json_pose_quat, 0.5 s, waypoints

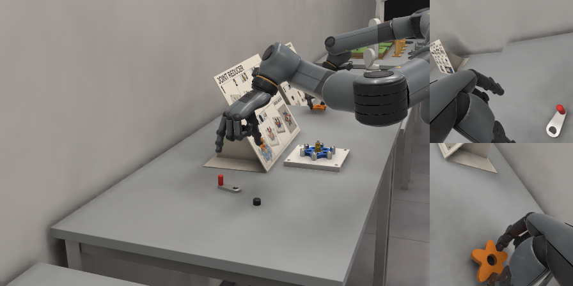R 548 -538 848, 0 0 -100, 79 62 0, 20, tips 15 20 123, 25 67 125, 6 44 70, -13 40 62. L 517 341 961, 0 0 -100, -58 -81 0, 63, tips 16 7 124, 28 -99 125, 6 -44 75, -13 -40 66. Camera 48 1517 1373, 39 -87 -31, -91 -40 -3
{"right": {"position": [0.548, -0.538, 0.848], "rotation": [0.000, -0.439, -0.899, -0.001], "gripper": 0.020, "thumb": [0.015, 0.020, 0.123], "index": [0.025, 0.067, 0.125], "middle": [0.006, 0.044, 0.070], "ring": [-0.013, 0.040, 0.062]}, "left": {"position": [0.517, 0.341, 0.961], "rotation": [0.002, -0.952, 0.307, 0.000], "gripper": 0.063, "thumb": [0.016, 0.007, 0.124], "index": [0.028, -0.099, 0.125], "middle": [0.006, -0.044, 0.075], "ring": [-0.013, -0.040, 0.066]}}

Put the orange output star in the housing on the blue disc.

{"right": {"position": [0.524, -0.458, 0.864], "rotation": [-0.001, -0.419, -0.908, 0.000], "gripper": 0.005, "thumb": [0.019, 0.035, 0.120], "index": [0.024, 0.052, 0.121], "middle": [0.006, 0.044, 0.064], "ring": [-0.013, 0.041, 0.058]}, "left": {"gripper": 0.062, "thumb": [0.017, 0.008, 0.124]}}
